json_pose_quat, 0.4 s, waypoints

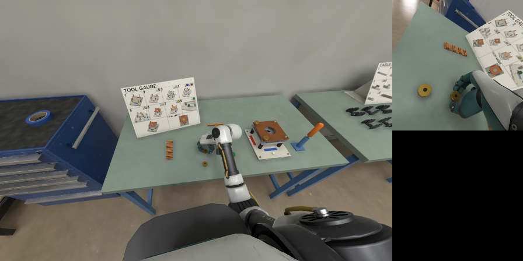R 459 -157 866, 0 0 -100, 58 81 0, 28, tips 15 25 124, 24 68 126, 6 69 125, -10 41 66, -21 39 59. Base. Head -12 48. Camera 73 -19 1503, 65 -14 -75, -21 -98 0
{"arm": {"position": [0.459, -0.157, 0.866], "rotation": [0.001, 0.307, 0.952, -0.001], "gripper": 0.028, "thumb": [0.015, 0.025, 0.124], "index": [0.024, 0.068, 0.126], "middle": [0.006, 0.069, 0.125], "ring": [-0.010, 0.041, 0.066], "little": [-0.021, 0.039, 0.059]}, "base": [0.000, 0.000, 0.000], "head": [-0.210, 0.838]}

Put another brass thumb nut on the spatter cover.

{"arm": {"gripper": 0.022, "thumb": [0.015, 0.026, 0.124], "index": [0.024, 0.065, 0.126], "middle": [0.006, 0.063, 0.125], "little": [-0.021, 0.039, 0.060]}}
